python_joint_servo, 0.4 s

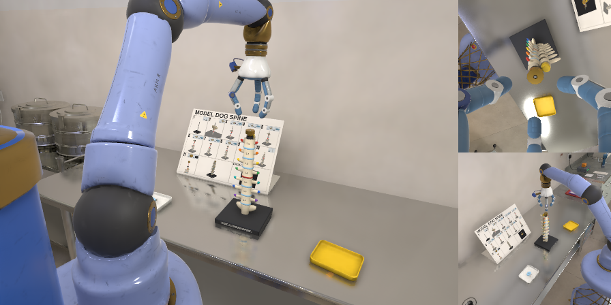R joints -6 29 -45 67 20 91 39, 521 -182 362, 0 0 -100, 28 -96 0, 60, tips 0 -38 146, 33 19 146, -33 19 146. Torso joints 531. Base. Camera -270 -190 525, 93 8 -35, 10 -99 4
arm.servo_j([-0.098, 0.514, -0.787, 1.166, 0.355, 1.595, 0.672])
arm.gripper.move(0.060)
arm.move_thumb(0.000, -0.038, 0.146)
arm.move_index(0.033, 0.019, 0.146)
arm.move_middle(-0.033, 0.019, 0.146)
torso.move(0.531)
base.move(0.000, 0.000, 0.000)

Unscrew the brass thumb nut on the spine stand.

arm.servo_j([-0.107, 0.536, -0.816, 1.153, 0.381, 1.601, 0.848])
arm.move_thumb(0.000, -0.038, 0.147)
arm.move_index(0.033, 0.019, 0.147)
arm.move_middle(-0.033, 0.019, 0.147)
